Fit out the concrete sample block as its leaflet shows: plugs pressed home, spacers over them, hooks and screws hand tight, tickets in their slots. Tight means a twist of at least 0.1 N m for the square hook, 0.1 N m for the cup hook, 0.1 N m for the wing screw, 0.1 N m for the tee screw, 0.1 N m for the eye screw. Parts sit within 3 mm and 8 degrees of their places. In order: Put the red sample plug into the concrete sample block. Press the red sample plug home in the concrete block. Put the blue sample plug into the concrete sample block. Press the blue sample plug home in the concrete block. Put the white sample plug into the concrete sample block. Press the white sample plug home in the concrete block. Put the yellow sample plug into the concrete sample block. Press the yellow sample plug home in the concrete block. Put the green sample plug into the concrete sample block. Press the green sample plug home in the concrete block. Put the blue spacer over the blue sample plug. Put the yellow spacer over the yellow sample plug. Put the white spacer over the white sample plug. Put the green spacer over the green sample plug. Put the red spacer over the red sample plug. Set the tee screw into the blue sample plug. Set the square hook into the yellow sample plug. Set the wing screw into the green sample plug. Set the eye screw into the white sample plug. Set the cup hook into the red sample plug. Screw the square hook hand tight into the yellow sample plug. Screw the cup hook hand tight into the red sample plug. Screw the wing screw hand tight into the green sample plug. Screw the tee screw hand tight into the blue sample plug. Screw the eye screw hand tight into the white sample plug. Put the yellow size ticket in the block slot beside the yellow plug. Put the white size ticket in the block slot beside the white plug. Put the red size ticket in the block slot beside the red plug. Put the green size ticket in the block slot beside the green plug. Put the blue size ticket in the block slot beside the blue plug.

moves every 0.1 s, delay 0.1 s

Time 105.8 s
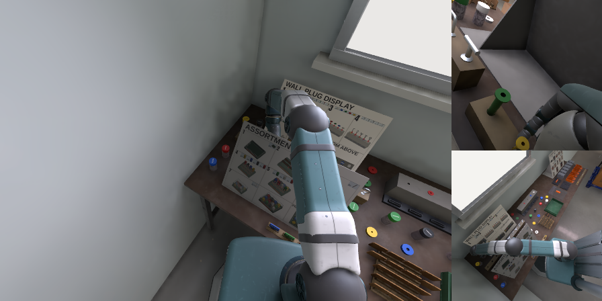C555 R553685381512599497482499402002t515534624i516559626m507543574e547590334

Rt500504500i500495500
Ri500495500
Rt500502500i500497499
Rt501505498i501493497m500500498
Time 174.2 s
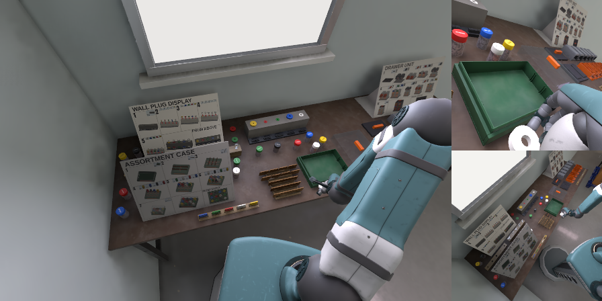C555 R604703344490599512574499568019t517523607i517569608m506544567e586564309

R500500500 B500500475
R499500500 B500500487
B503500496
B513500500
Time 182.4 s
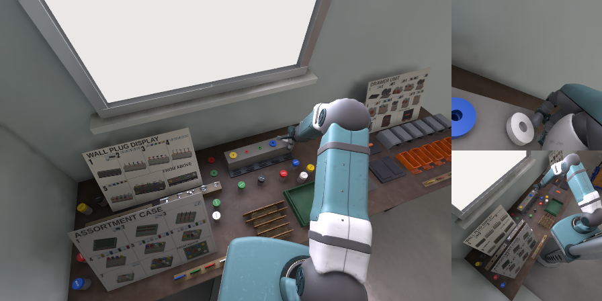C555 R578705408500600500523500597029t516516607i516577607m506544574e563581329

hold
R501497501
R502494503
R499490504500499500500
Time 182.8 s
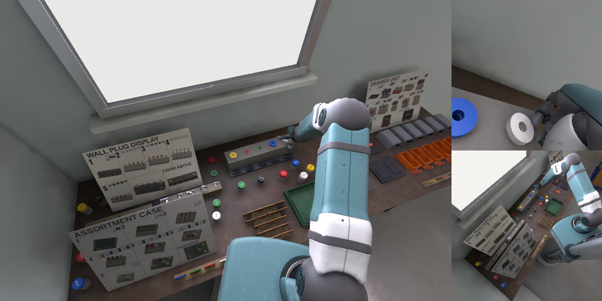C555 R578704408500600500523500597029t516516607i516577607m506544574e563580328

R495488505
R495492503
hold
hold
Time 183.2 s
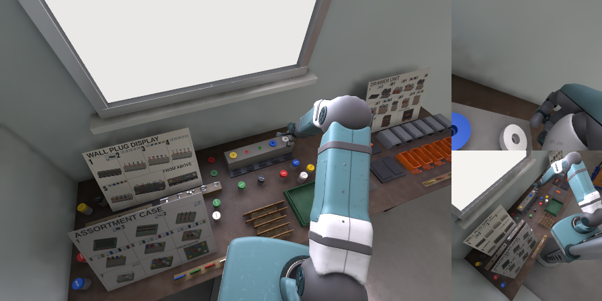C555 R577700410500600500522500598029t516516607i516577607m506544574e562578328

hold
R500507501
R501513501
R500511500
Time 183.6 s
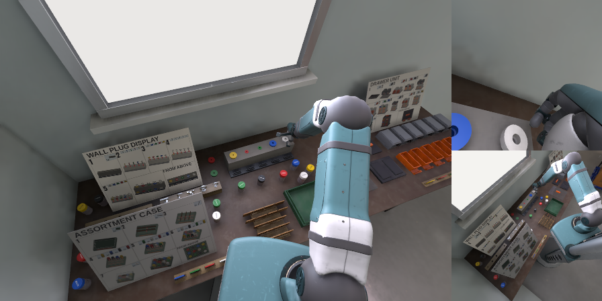C555 R577702410500600500522500598029t516516607i516577607m506544574e563581329

R499504498
R498501496
R498500497
R499500498
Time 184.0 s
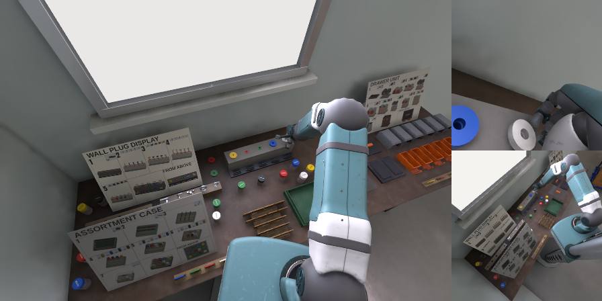C555 R576704409500600500522500598029t516516607i516577607m506544574e562581329

R499501499
hold
R500500500
R501499502
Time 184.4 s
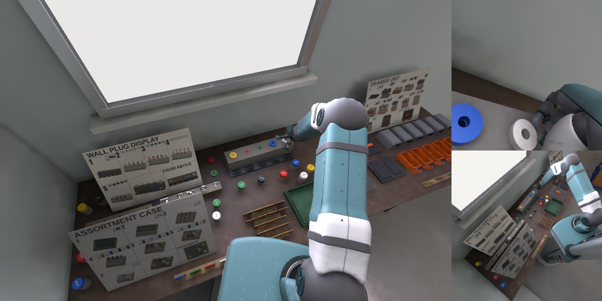C555 R576704409500600500522500598029t516516607i516577607m506544574e562581329

R502497504
R500491504
R499487502
R499490500
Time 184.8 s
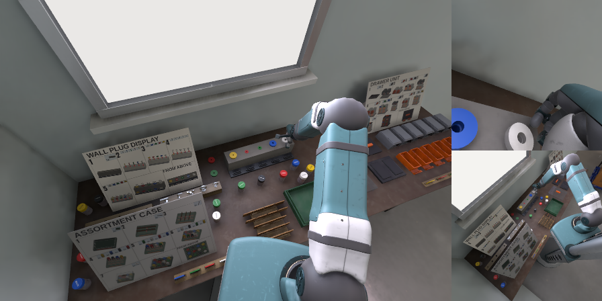C555 R576702410500600500522500598029t516516607i516577607m506544574e562579328

hold
hold
hold
R488497498500498500500
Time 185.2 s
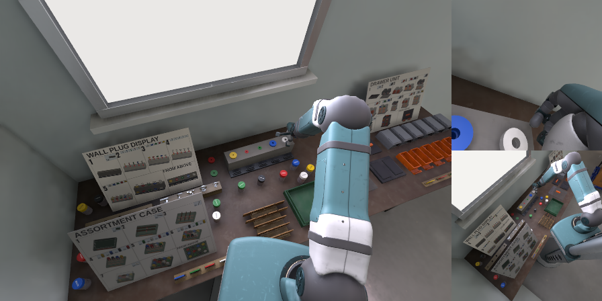C555 R576700410500600500522500598029t516516607i516577607m506544574e562578328

R476494497500496500500
R465492495500494500500
R456492494500492500500
R452493492500491500500
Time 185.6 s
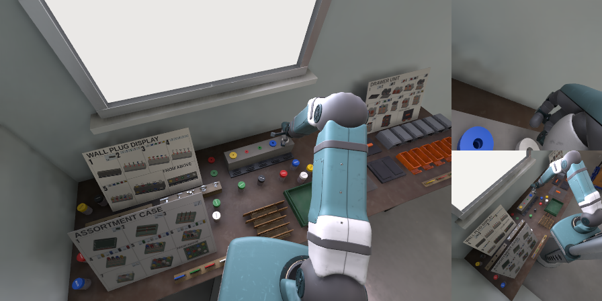C555 R565698409500600500515500599029t516516607i516577607m506544574e555574327

R450494490500491500500
R448495487500491500500
R447496485499490500500
R447498484499490500500
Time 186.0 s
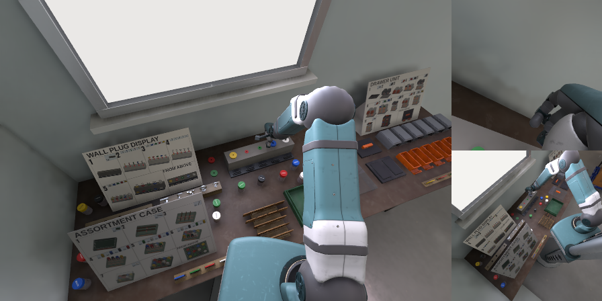C555 R543695404500600501501499600029t516516607i516577607m506544574e545569325

R448499483500491501500
R449500482500491501500
R451502480500490500500
R452505477500490500500
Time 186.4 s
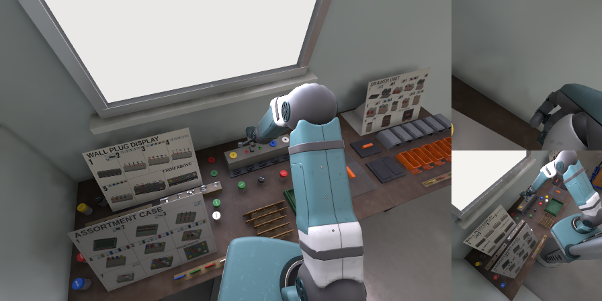C555 R521695397500600500486500599029t516516607i516577607m506544574e534567323

R452507476500490500500
R453512474499490500500
R456518472499491501500
R460523470500491501500
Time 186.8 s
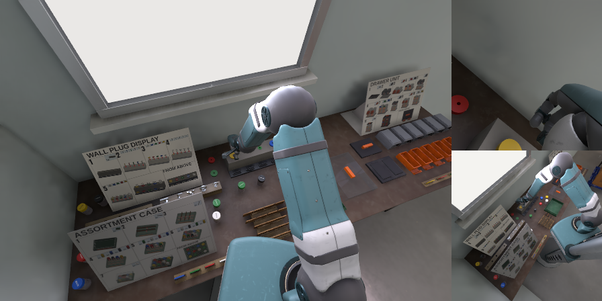C555 R502699386501600500471500596029t516516607i516577607m506544574e523569321

R464525471500491500500
R469527475500493500500
R476527482500495501500
R486525491500497500500
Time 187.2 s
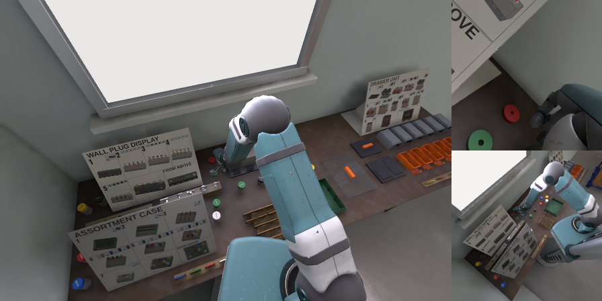C555 R488710375500600500460500592029t516516607i516577607m506544574e514576322

R494520497
R498511499
hold
hold
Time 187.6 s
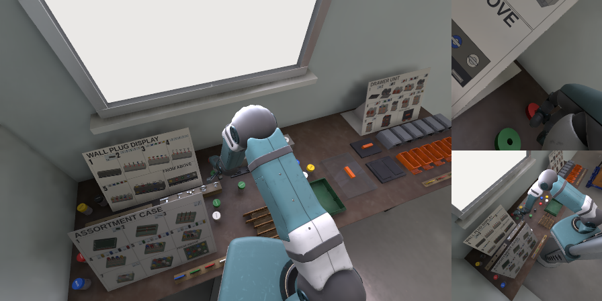C555 R485717374500600500458500591029t516516607i516577607m506544574e512581324

hold
hold
R498506503500500500500
R495512504
R495516504500499500500
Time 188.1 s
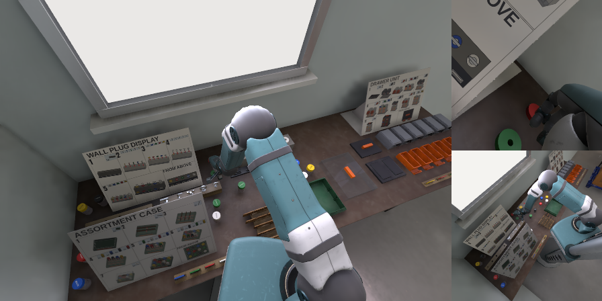C555 R484719375500600500458500591029t516516607i516577607m506544574e511584325

R497516503
R499514501
R500511500
hold
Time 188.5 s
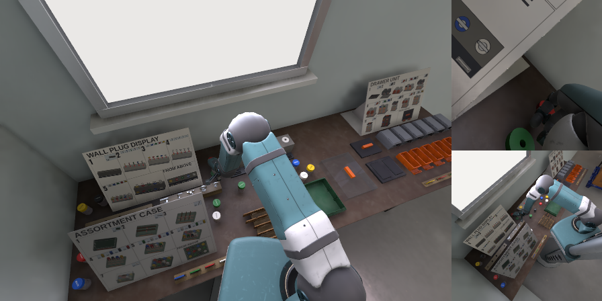C555 R483726375500600500457500591029t516516607i516577607m506544574e510590326

hold
hold
Rt501505499i501495500
hold
Rt500505500i500495500
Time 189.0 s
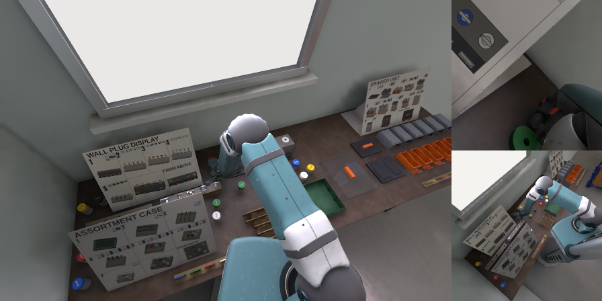C555 R483726375500600500458500591024t517520606i517574607m506544574e510590326

Ri500495500
Rt500502500i500495500
Ri501496501
Rt500498500i500499500
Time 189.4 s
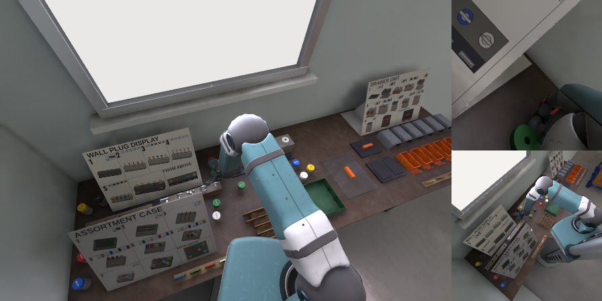C555 R483726376500600500458500591019t516522606i517569608m506544574e510590326

Rt500500499i500498499m500500498
R500499500t500502500m500500497
R500496500t500504499i500497499m500500497
R500489500m500500497
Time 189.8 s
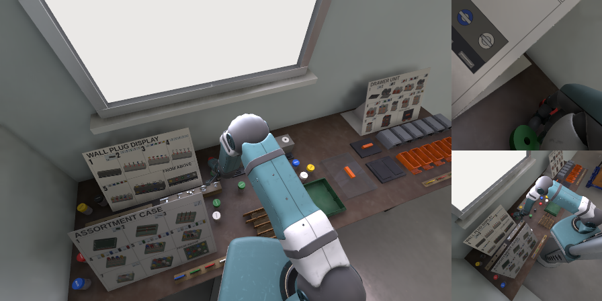C555 R483726375500600500458500591018t516523606i517568607m506544571e511589326

R499484500t501503499i501496499m500500497
R499482500m500500497
R499484500m500500497
R500490501m500500497
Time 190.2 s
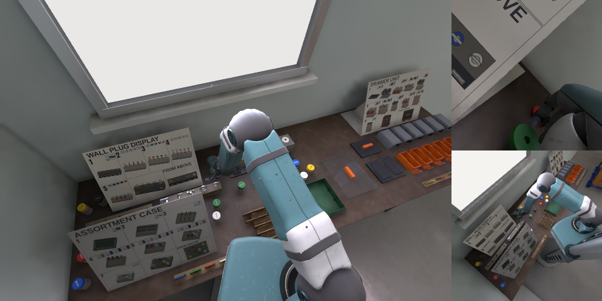C555 R483719376500600500457500590018t517524606i518568607m507544567e511583324

hold
R500499500
hold
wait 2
R507489502500501500500
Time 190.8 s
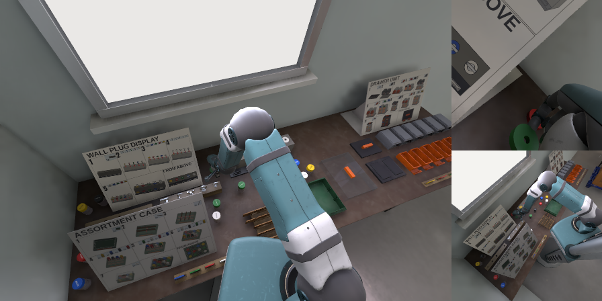C555 R483718376500600500457500590018t517524606i518569607m507544565e511582324

R514477504500503500500
R522469507500505500500
R529465510500506500500
R534464513500507499500
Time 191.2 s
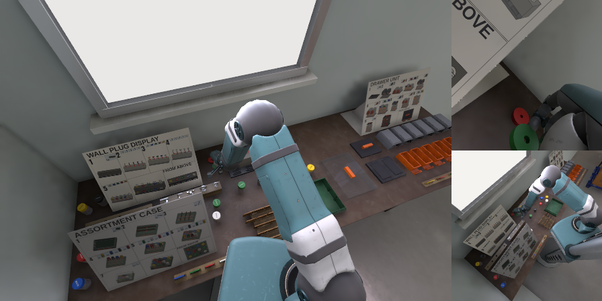C555 R490707378500600500462500593018t517524606i518569607m507544565e518571321

R539467516500508499500
R544476518500509500500
R549486519499510500500
R552494521499511499500
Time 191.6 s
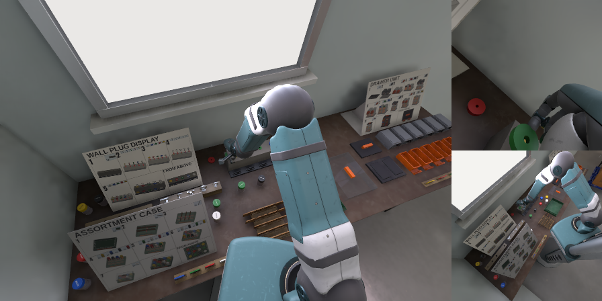C555 R507695385500600500475500597017t517524606i518569607m507544565e529563320

R552498522500511499500
R552500521500510499500
R551500521500510499500
R549501520500510500500
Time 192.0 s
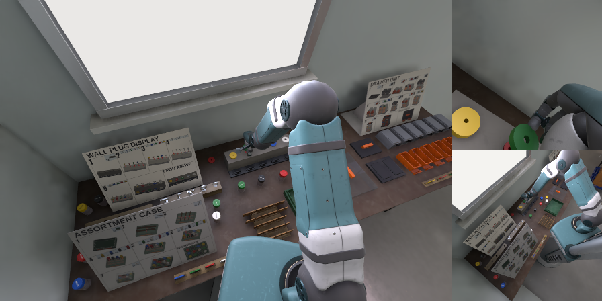C555 R529694393501600499490501600017t517524606i518569607m507544565e540565322

R544503517501508500500
R528509510501505499500
R512515504
R503511501
